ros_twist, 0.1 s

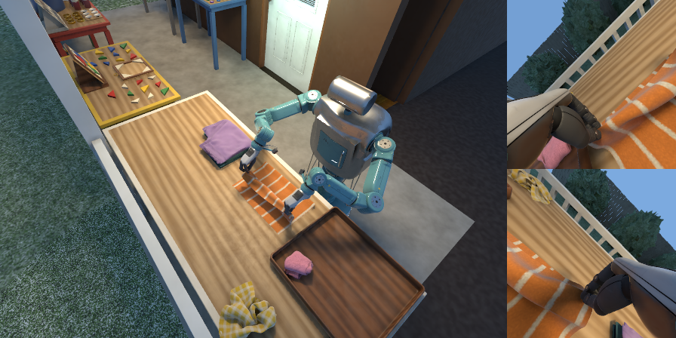R 669 -141 905, 6 0 -100, 100 0 6, 0, tips 15 44 122, 22 45 123, 5 50 125. L 654 166 905, 6 0 -100, -100 2 -6, 0, tips 13 -37 124, 20 -50 125, 5 -51 125. Base. Camera 1207 539 1970, -41 -48 -77, -79 61 4

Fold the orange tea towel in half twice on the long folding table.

right_twist: {linear: {x: -0.147, y: 0.003, z: 0.151}, angular: {x: -0.02, y: -0.16, z: 0.18}}
right_gripper: {position: 0.000}
right_thumb: {thumb_x: 0.000, thumb_y: 0.000, thumb_z: 0.000}
right_index: {index_x: 0.000, index_y: 0.000, index_z: 0.000}
right_middle: {middle_x: 0.000, middle_y: 0.000, middle_z: 0.000}
left_twist: {linear: {x: -0.146, y: 0.002, z: 0.158}, angular: {x: -0.09, y: -0.25, z: -0.02}}
left_gripper: {position: 0.000}
left_thumb: {thumb_x: 0.000, thumb_y: 0.000, thumb_z: 0.000}
left_index: {index_x: 0.000, index_y: 0.000, index_z: 0.000}
left_middle: {middle_x: 0.000, middle_y: 0.000, middle_z: 0.000}
cmd_vel: {linear: {x: 0.000, y: 0.000}, angular: {z: 0.00}}
